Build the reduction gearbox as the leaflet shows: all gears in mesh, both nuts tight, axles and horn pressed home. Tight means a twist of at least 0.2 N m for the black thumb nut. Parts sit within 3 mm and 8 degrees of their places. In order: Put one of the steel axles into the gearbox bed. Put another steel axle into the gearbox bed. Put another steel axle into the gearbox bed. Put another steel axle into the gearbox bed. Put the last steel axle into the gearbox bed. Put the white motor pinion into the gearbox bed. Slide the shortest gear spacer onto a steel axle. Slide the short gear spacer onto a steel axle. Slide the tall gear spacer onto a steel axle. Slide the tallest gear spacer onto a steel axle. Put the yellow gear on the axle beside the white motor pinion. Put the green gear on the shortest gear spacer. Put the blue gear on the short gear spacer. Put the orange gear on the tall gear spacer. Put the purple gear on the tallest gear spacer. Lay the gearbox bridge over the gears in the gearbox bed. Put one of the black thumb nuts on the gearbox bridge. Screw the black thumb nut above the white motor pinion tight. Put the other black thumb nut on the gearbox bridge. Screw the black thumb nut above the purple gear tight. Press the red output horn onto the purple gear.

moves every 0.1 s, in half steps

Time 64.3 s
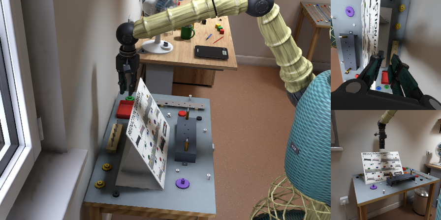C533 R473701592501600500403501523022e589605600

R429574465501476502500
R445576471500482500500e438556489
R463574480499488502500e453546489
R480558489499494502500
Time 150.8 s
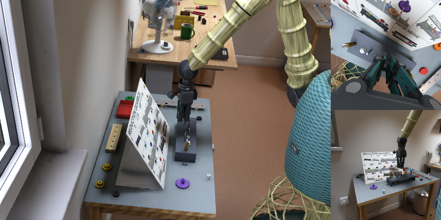C533 R535742611500600500485500599012e611591614

R502520499
R500518500
R500514500500502500500
R500510500500508500500
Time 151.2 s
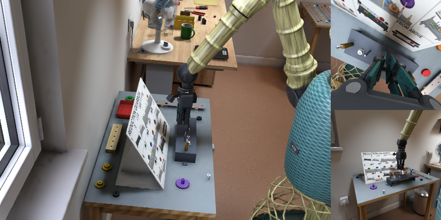C533 R535746611500600500486500599012e608592613

R501506502501514502500
R501506502501516502500
R501506502500518500500
R501506502499520498500
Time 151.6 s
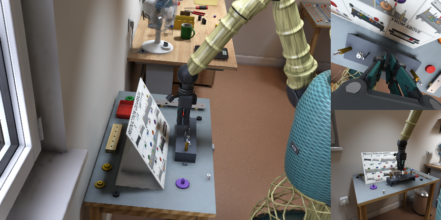C533 R535747611500600500499500600012e607593611

R501504502502518499500
R501502502502510499500
R500500500500504500500
hold
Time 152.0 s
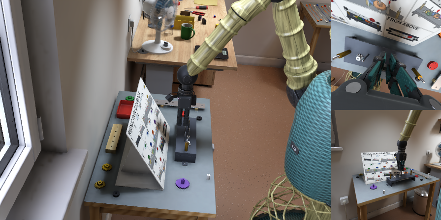C533 R535748612500600500506500600012e606594608

hold
R502516499
R500534500
R500542500
